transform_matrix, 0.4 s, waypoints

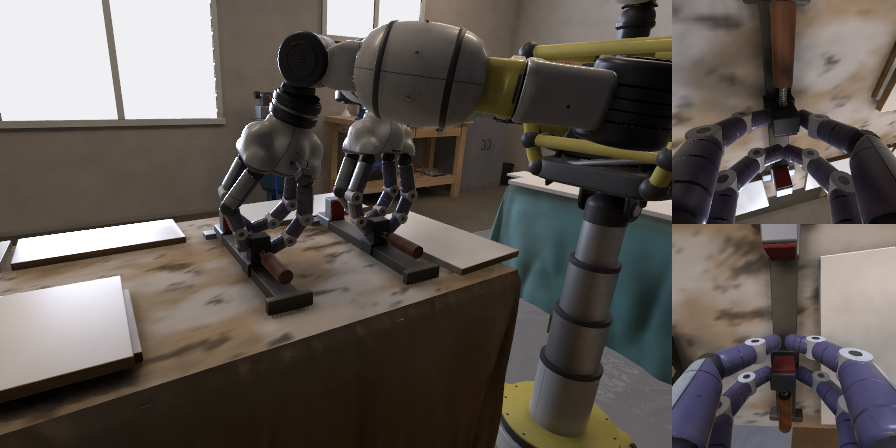R 684 -131 67, 7 1 -100, -100 -3 -7, 4, tips 29 -16 230, 29 14 230, -29 29 235, -29 -31 236. L 952 -134 75, 23 -26 -94, 97 3 23, 34, tips 30 29 235, 29 -31 234, -29 -10 227, -29 9 227. Camera 1171 606 353, -45 -84 -32, -88 47 2
right matrix: 0.029 -0.997 0.073 0.684 -1.000 -0.028 0.012 -0.131 -0.010 -0.073 -0.997 0.067; gripper: 0.004; thumb: 0.029 -0.016 0.230; index: 0.029 0.014 0.230; middle: -0.029 0.029 0.235; ring: -0.029 -0.031 0.236
left matrix: 0.033 0.972 0.231 0.952 0.964 0.029 -0.263 -0.134 -0.262 0.232 -0.937 0.075; gripper: 0.034; thumb: 0.030 0.029 0.235; index: 0.029 -0.031 0.234; middle: -0.029 -0.010 0.227; ring: -0.029 0.009 0.227

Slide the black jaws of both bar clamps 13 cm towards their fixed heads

right matrix: 0.029 -0.997 0.069 0.684 -1.000 -0.029 0.001 -0.140 0.001 -0.069 -0.998 0.067; gripper: 0.000; thumb: 0.029 0.005 0.221; index: 0.029 -0.015 0.215; middle: -0.029 -0.017 0.214; ring: -0.029 0.017 0.214
left matrix: 0.042 0.970 0.239 0.951 0.962 0.025 -0.272 -0.143 -0.270 0.242 -0.932 0.073; gripper: 0.020; thumb: 0.029 -0.005 0.221; index: 0.029 0.014 0.214; middle: -0.029 0.011 0.217; ring: -0.029 -0.012 0.217
